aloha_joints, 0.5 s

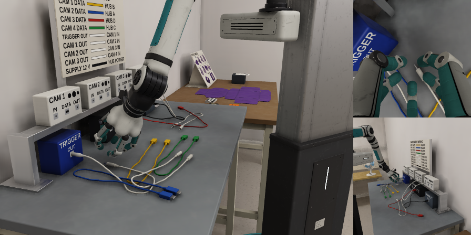R joints -99 72 83 -78 35 -43, 107 632 68, 52 31 -79, -68 -41 -61, 38, tips 0 -27 146, 26 -8 147, 16 22 147, -16 22 147, -26 -9 147. Torso joints 930. Base. Camera -721 847 401, 85 -45 -29, -47 -88 0
[-1.721, 1.259, 1.442, -1.354, 0.615, -0.743, 0.24, 0.000, -0.027, 0.146, 0.026, -0.008, 0.147, 0.016, 0.022, 0.147, -0.016, 0.022, 0.147, -0.026, -0.009, 0.147, 0.930, 0.000, 0.000, 0.000]

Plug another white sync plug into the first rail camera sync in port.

[-1.707, 1.285, 1.420, -1.353, 0.574, -0.775, 0.25, 0.000, -0.027, 0.146, 0.026, -0.008, 0.146, 0.017, 0.022, 0.147, -0.016, 0.022, 0.147, -0.026, -0.009, 0.147, 0.930, 0.000, 0.000, 0.000]
